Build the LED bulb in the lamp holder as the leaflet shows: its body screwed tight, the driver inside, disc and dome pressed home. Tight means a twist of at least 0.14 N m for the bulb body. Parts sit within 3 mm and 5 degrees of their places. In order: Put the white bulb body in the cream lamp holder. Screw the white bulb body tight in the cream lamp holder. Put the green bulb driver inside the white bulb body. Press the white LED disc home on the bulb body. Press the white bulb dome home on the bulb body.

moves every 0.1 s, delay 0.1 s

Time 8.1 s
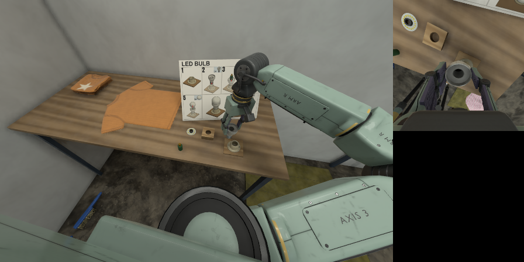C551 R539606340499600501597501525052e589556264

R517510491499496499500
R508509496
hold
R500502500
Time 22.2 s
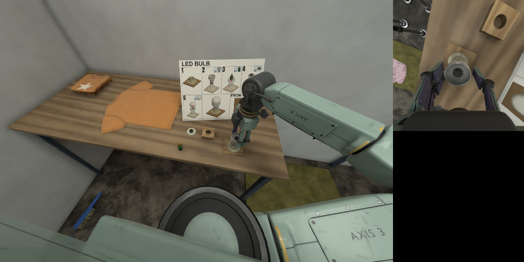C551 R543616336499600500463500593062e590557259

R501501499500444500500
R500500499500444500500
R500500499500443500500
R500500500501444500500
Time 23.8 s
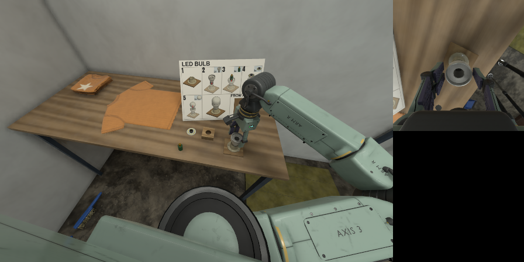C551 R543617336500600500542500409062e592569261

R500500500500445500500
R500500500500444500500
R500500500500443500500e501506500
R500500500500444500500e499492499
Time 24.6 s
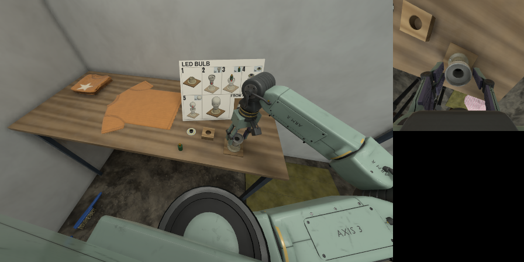C551 R543617336500600500594500534062e592570261

hold
R500500500500500500460
R500500500500500500460
R500500500500500500460
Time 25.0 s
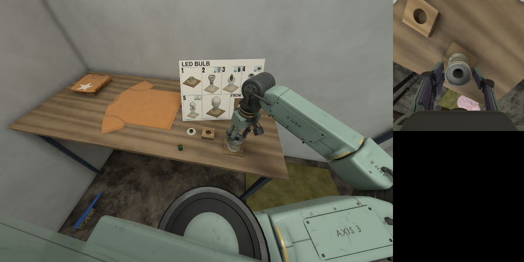C551 R543617336500600500593500536058e592570261

R500500500500501500460
R500500500500501500460
R500500500500500500490
R500500500500501500490
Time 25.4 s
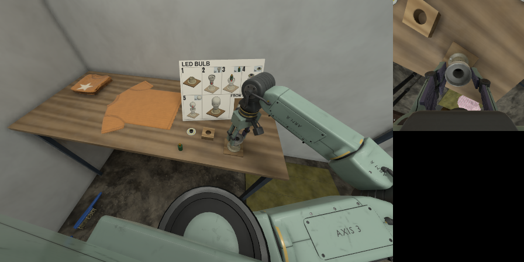C551 R543617336500600500593500535051e592570261

R500501501500508500490
R500501501500518500500
R500502501500534500500
R500502501500548500500
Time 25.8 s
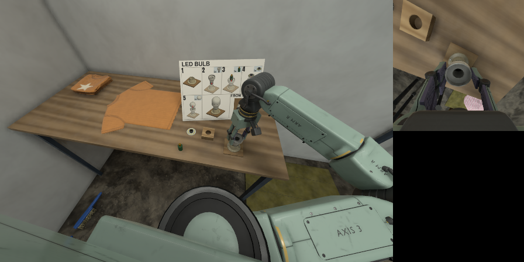C551 R543617336500600500599500510051e592568261

R500501500500554500500
R500501500500556500500
R500501500500557500500
R500501500500555500500e497482496
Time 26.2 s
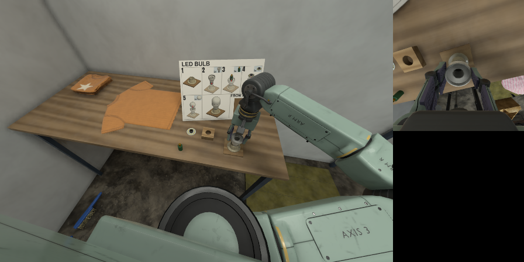C551 R543617336500600500578500437051e591563260

R499501501500556500500
R499501501500557500500
R499501501500557500500
R499501501500557500500
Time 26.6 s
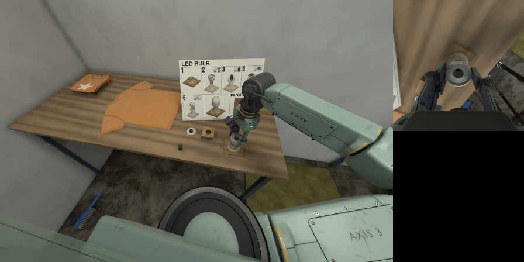C551 R543617336500600500510500401051e590555258

R499501501500557500500
R499500501500556500500
R499500501500556500500e495486501
R499500502500557500500e499498502
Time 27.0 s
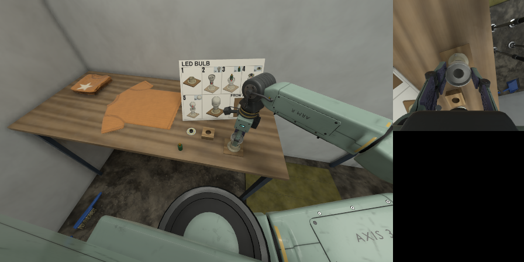C551 R544617335500600500436500423051e588549257

R499500502500557500500
R499500502500557500500e502505502
R499500502500556500500e501503502
R499500502500557500500e500500501
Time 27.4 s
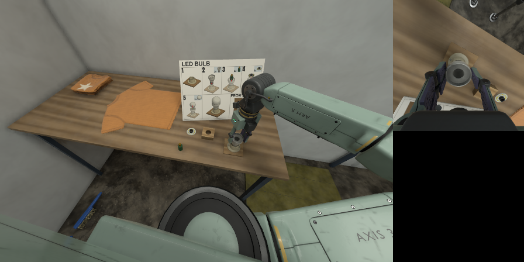C551 R543617335500600500400500493051e588549257

R500500502500556500500e501502501
R500500502500555500500
R500500501500544500500e498494500
R500499501500535500500e500501500
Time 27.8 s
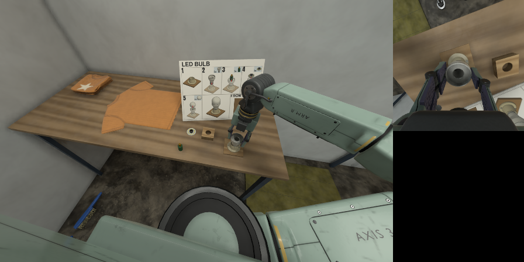C551 R543617335500600500422500562051e588548257

R501499501500530500500e503510501
R501499501500527500500
R500499500500518500500
hold
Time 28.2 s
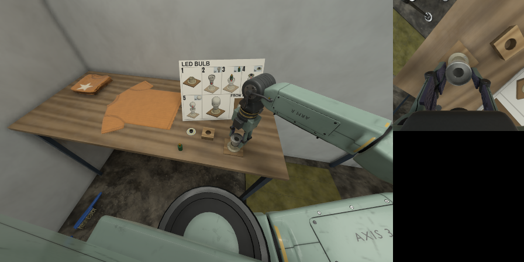C551 R543617335499600500447500585052e588550257

hold
R500500501500502500500
hold
hold
R500500501500501500514
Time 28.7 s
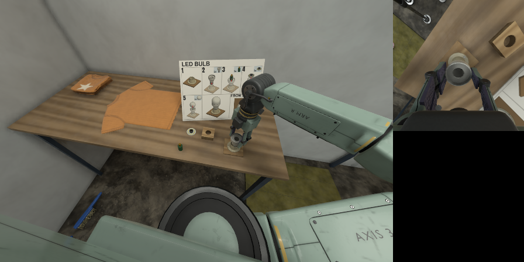C551 R543617336500600500448500585052e588550257

R500500500500501500512
R500500500
hold
R500498500
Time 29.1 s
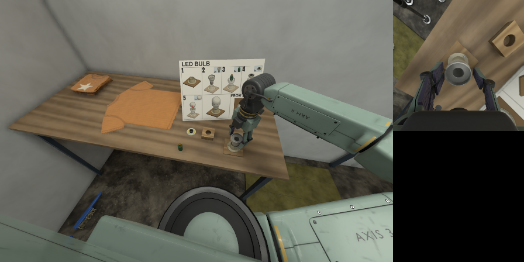C551 R543617336499600500449500586064e588549257

R499492500
R497485500500499499500
R489480499500495499500
R479480499500490500495
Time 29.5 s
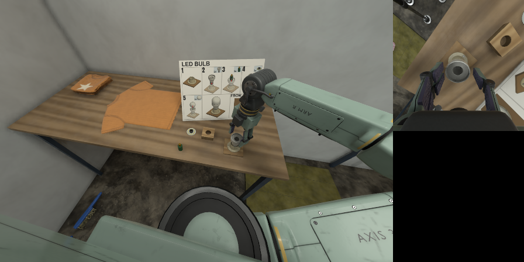C551 R541612336500600500447500585064e587547258

R469487499500485500500
R462496499500482500491e497501524
R457501500500480500500
R455502500500480501496
